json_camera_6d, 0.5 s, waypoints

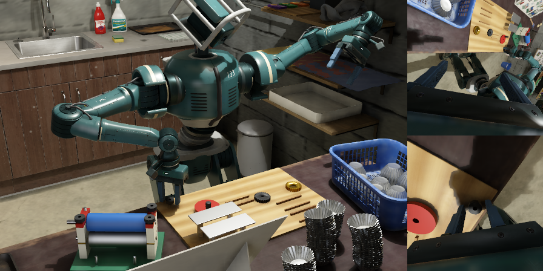R -107 203 1541, 0 91 42, -94 -14 30, 42. L 478 -217 1688, -51 86 1, -72 -42 -55, 110. Base. Camera 851, 0 -91 -42
{"right": {"position": [-0.107, 0.203, 1.541], "rotation": [-0.335, 0.393, -0.856, -0.942, -0.140, 0.304], "gripper": 0.042}, "left": {"position": [0.478, -0.217, 1.688], "rotation": [0.470, 0.283, -0.836, -0.722, -0.422, -0.548], "gripper": 0.110}, "base": [0.000, 0.000, 0.000]}

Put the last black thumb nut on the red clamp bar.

{"right": {"position": [-0.107, 0.203, 1.541], "rotation": [-0.335, 0.393, -0.856, -0.942, -0.140, 0.305], "gripper": 0.000}, "left": {"position": [0.478, -0.217, 1.688], "rotation": [0.469, 0.283, -0.836, -0.722, -0.422, -0.548], "gripper": 0.110}, "base": [0.000, 0.000, 0.000]}
